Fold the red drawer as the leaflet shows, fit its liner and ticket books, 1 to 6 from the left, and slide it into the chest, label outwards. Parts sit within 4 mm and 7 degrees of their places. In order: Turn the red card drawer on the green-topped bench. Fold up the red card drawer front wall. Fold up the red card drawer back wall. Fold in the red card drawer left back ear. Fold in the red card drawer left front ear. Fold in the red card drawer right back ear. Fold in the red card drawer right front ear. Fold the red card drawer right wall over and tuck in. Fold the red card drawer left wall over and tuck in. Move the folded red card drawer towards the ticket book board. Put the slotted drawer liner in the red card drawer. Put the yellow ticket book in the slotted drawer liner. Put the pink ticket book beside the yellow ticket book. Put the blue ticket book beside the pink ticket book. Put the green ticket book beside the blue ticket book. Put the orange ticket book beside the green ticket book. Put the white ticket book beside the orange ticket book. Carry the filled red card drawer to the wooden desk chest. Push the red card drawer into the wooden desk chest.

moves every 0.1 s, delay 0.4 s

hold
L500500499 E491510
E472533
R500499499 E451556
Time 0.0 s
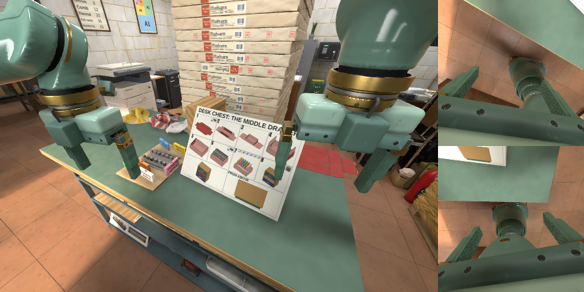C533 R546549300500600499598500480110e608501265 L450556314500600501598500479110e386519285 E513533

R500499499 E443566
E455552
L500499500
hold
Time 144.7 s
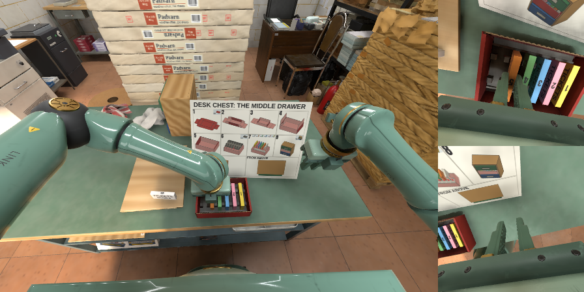C550 R576610322499599517600500503020e623585266 L500638310499599513600500504010e435553308 E498550

hold
hold
L500500500
hold
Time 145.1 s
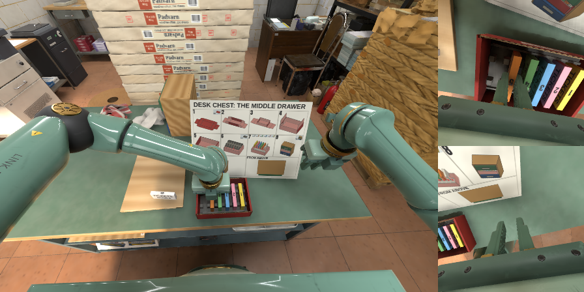C550 R576610322499599517600500503020e623585266 L500640310500600499600500504010e434555308 E498550

hold
hold
hold
hold
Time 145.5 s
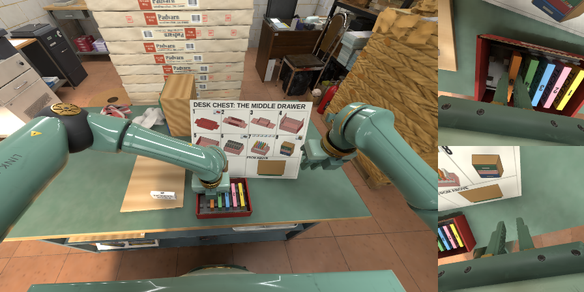C550 R576611322499599517600500503020e623585266 L500640311500600499600500504010e434555308 E498550

hold
hold
L500500500500500500514
L500500500500500500506
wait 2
L500499499
L500491499
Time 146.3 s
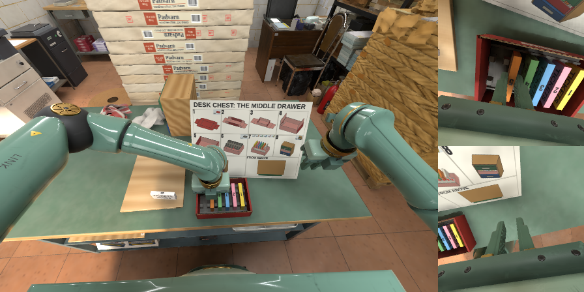C550 R576610322499599517600500503020e623585266 L500640311500600500600500504024e434555308 E498550

L500478500500500500503
L492473501500509500500
L479477501500522500504
L467485501500535500500
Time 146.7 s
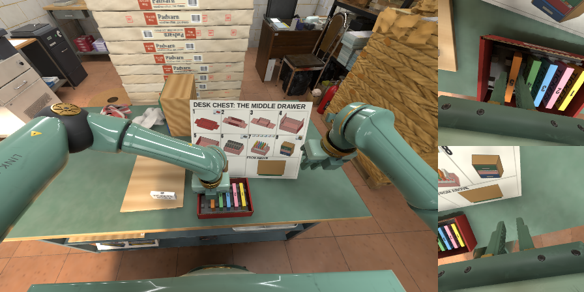C550 R576610322499599517600500503020e623585266 L500640310500600499600500504016e434554308 E498550

L459494501500544500500
L455499501500548500500
L455500501500550501500
L455500501500550501500
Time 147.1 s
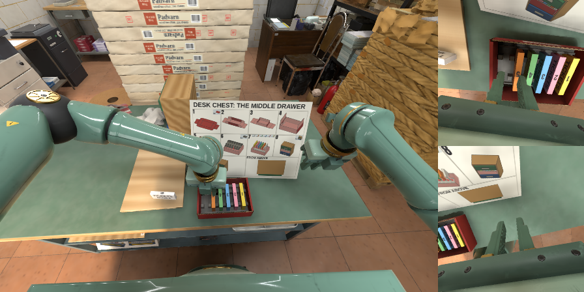C550 R576611322499599517600500503020e623585266 L494630311500600500598500482023e424547307 E498550

L455500501500550500503
L458501501500546500500
L464503501500540501500
L476503500500528501500
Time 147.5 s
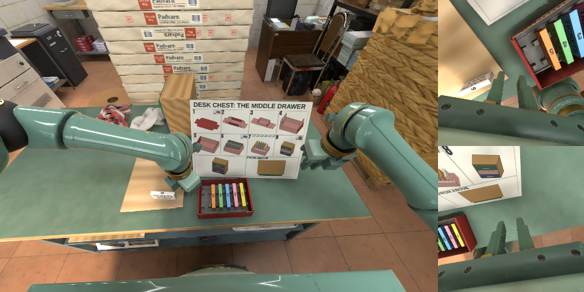C550 R576610322499599517600500503020e623585266 L474629311500600500560500420023e406548299 E498550

L490501500
L498500500500502500500
hold
hold
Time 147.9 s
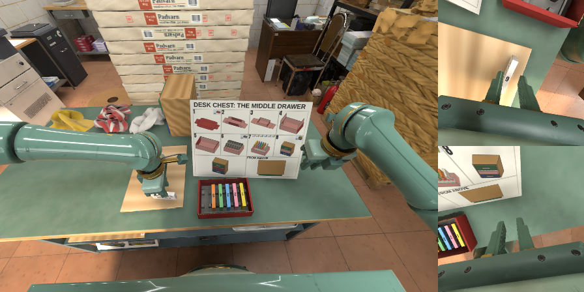C550 R576610322499599517600500503020e623585266 L457630312500600500500500400026e393549289 E498550

L500507500
L500518499
L500522499
L500518500
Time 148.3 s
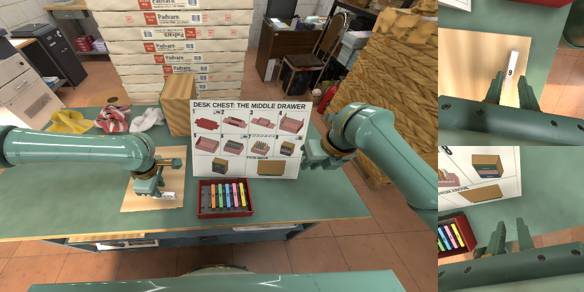C550 R576610322499599517600500503020e623585266 L456630312500600500495500400026e393549289 E498550

L500510500501500500500
hold
hold
L500499499500500500473
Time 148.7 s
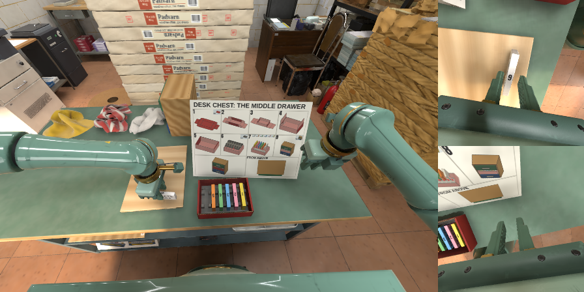C550 R576610322499599517600500503020e623585266 L456637312500600500495500400026e394554289 E498550

hold
hold
L500500500
hold
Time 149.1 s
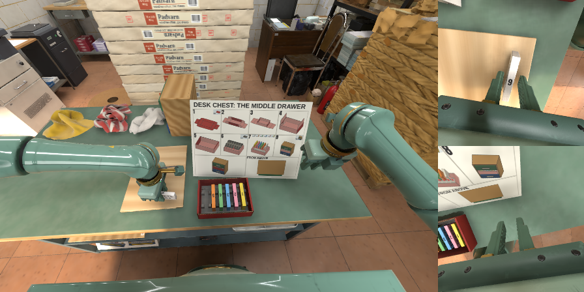C550 R576610322499599517600500503020e623585266 L456639312500600500495500400026e394554289 E498550

hold
L501478500
L503458500500497500500
L512461499500484500500
L523475498499471500500
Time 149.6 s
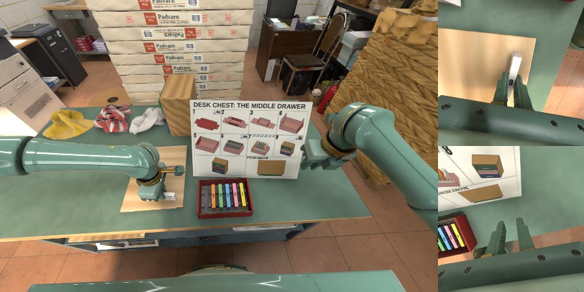C550 R576610322499599517600500503020e623585266 L456639312500600500495500400010e394554289 E498550

L531487499499461500500
L536496499500454500500
L538499498500451500500
L538499498500451500500
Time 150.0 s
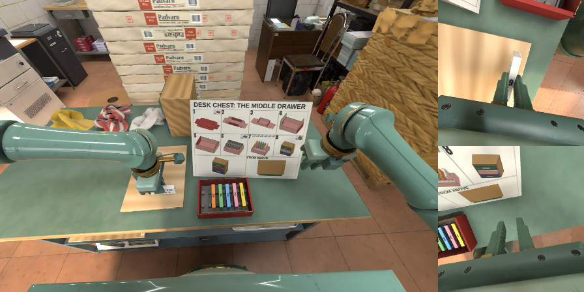C550 R576610322500599517600500503020e623585266 L461624312500600500519500402010e396545292 E498550

L538499498500450500500
L537500498500451499500
L533504498500458499500
L526508498500466500500
